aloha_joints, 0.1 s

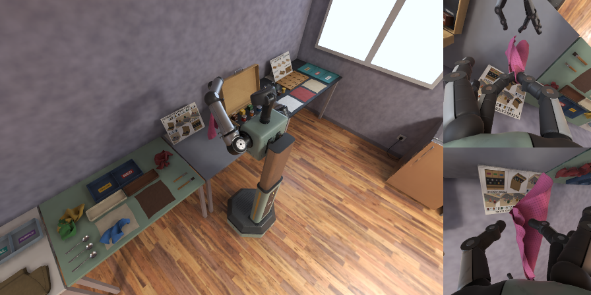R joints 54 45 -115 120 53 -40 -45, 532 -59 242, 85 42 -31, -44 90 0, 39, tips 0 -30 144, 23 103 129, 0 27 146, -23 97 134. L joints 128 -2 -123 71 -70 46 100, 589 -3 473, 0 0 -100, -50 87 0, 0, tips 0 7 144, 23 -78 145, 0 -5 148, -23 -77 145. Torso joints 891. Base. Camera -516 891 1618, 49 -43 -76, -67 -74 -1
[2.226, -0.038, -2.155, 1.238, -1.224, 0.807, 1.741, 0.00, 0.000, 0.007, 0.144, 0.023, -0.078, 0.145, 0.000, -0.005, 0.148, -0.023, -0.077, 0.145, 0.938, 0.790, -1.999, 2.093, 0.917, -0.691, -0.789, 0.31, 0.000, -0.030, 0.144, 0.023, 0.103, 0.129, 0.000, 0.027, 0.146, -0.023, 0.097, 0.134, 0.891, 0.000, 0.000, 0.000]

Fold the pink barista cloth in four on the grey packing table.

[2.226, -0.038, -2.155, 1.237, -1.224, 0.807, 1.742, 0.00, 0.000, -0.013, 0.133, 0.023, -0.077, 0.145, 0.000, 0.029, 0.126, -0.023, -0.078, 0.145, 0.939, 0.778, -1.993, 2.076, 0.905, -0.694, -0.776, 0.32, 0.000, -0.030, 0.144, 0.023, 0.103, 0.129, 0.000, 0.028, 0.146, -0.023, 0.102, 0.129, 0.891, 0.000, 0.000, 0.000]
